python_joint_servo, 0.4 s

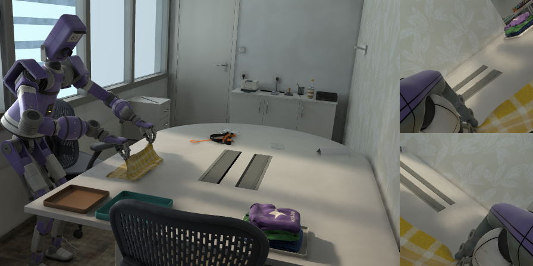R joints 74 47 -74 105 2 -49 74, 594 -145 123, 40 6 -91, 90 13 41, 0, tips 15 40 125, 22 50 126, 4 48 126, -12 47 122. L joints 61 48 -57 105 4 -47 62, 590 176 122, 40 -5 -91, -91 12 -40, 0, tips 15 -40 126, 23 -50 126, 3 -49 126, -12 -47 122. Torso joints 437. Base. Camera 1470 -1907 782, -26 93 -26, 96 29 6
right.servo_j([1.285, 0.827, -1.284, 1.824, 0.031, -0.850, 1.288])
right.gripper.move(0.000)
right.move_thumb(0.015, 0.040, 0.125)
right.move_index(0.022, 0.050, 0.126)
right.move_middle(0.004, 0.048, 0.126)
right.move_ring(-0.012, 0.047, 0.122)
left.servo_j([1.069, 0.842, -1.000, 1.838, 0.075, -0.812, 1.089])
left.gripper.move(0.000)
left.move_thumb(0.015, -0.040, 0.126)
left.move_index(0.023, -0.050, 0.126)
left.move_middle(0.003, -0.049, 0.126)
left.move_ring(-0.012, -0.047, 0.122)
torso.move(0.437)
base.move(0.000, 0.000, 0.000)

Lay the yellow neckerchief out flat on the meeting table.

right.servo_j([1.197, 0.830, -1.256, 1.828, -0.130, -0.820, 1.369])
right.move_thumb(0.016, 0.057, 0.119)
right.move_index(0.020, 0.040, 0.122)
right.move_middle(0.005, 0.042, 0.123)
right.move_ring(-0.012, 0.048, 0.122)
left.servo_j([0.982, 0.825, -0.965, 1.834, -0.078, -0.765, 1.160])
left.move_thumb(0.017, -0.059, 0.119)
left.move_index(0.020, -0.039, 0.121)
left.move_middle(0.004, -0.044, 0.124)
